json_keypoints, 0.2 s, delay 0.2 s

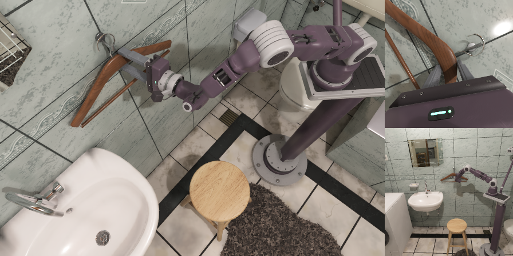R 755 -36 1077, 83 -56 2, -13 -16 98, 49. Camera 559 467 1658, 1 -41 -91, -100 5 -3
{"arm": {"points": [655.7, 31.2, 1074.7, 759.7, -30.4, 1043.4, 750.5, -41.6, 1110.9]}}

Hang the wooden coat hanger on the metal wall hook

{"arm": {"points": [660.6, 27.9, 1046.7, 764.0, -34.4, 1020.1, 756.0, -44.1, 1078.2]}}
